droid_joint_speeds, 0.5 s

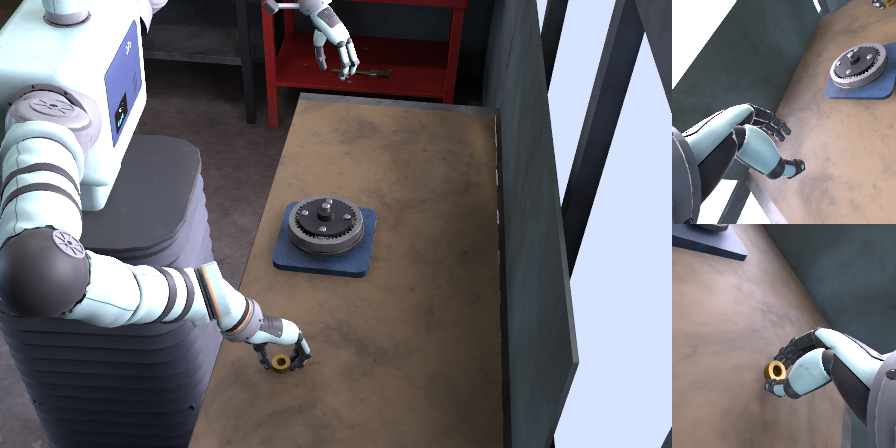R joints 80 93 -119 132 20 -42 107, 366 -325 876, 0 0 -100, 99 16 0, 24, tips 13 20 105, 21 56 106, 5 55 106. L joints 46 85 -32 131 100 -71 45, 415 233 1056, 0 0 -100, -82 57 0, 38, tips 13 -14 104, 20 -65 105, 6 -65 105. Torso joints 280. Camera 483 -1050 1822, -4 74 -67, 100 5 0

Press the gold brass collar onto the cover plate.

[0.00, 0.00, 0.00, 0.00, 0.00, 0.00, 0.00, 0.93, 0.004, 0.047, -0.017, -0.004, -0.022, -0.008, -0.002, -0.021, -0.011, 0.00, 0.00, 0.00, 0.00, 0.00, 0.00, 0.00, 0.53, 0.000, 0.000, 0.000, 0.000, 0.000, 0.000, 0.000, 0.000, 0.000, 0.000]
